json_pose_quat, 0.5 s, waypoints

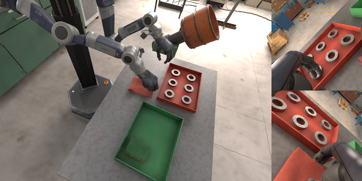R 539 319 878, 2 3 -100, 69 72 3, 28, tips 15 26 124, 23 68 125, 7 68 125, -10 40 66, -21 39 59. L 427 460 948, 12 7 -99, -86 -50 -14, 27, tips 15 -26 124, 24 -68 125, 6 -68 125, -10 -40 66, -21 -39 59. Camera 924 19 1511, -50 28 -82, 40 92 7
{"right": {"position": [0.539, 0.319, 0.878], "rotation": [0.005, 0.373, 0.928, 0.016], "gripper": 0.028, "thumb": [0.015, 0.026, 0.124], "index": [0.023, 0.068, 0.125], "middle": [0.007, 0.068, 0.125], "ring": [-0.010, 0.040, 0.066], "little": [-0.021, 0.039, 0.059]}, "left": {"position": [0.427, 0.460, 0.948], "rotation": [0.060, -0.864, 0.498, -0.036], "gripper": 0.027, "thumb": [0.015, -0.026, 0.124], "index": [0.024, -0.068, 0.125], "middle": [0.006, -0.068, 0.125], "ring": [-0.010, -0.040, 0.066], "little": [-0.021, -0.039, 0.059]}}

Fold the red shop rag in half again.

{"right": {"position": [0.547, 0.326, 0.903], "rotation": [0.034, 0.375, 0.922, 0.084], "gripper": 0.027, "thumb": [0.015, 0.025, 0.124], "index": [0.024, 0.069, 0.125]}, "left": {"rotation": [0.059, -0.871, 0.487, -0.035], "little": [-0.020, -0.039, 0.059]}}
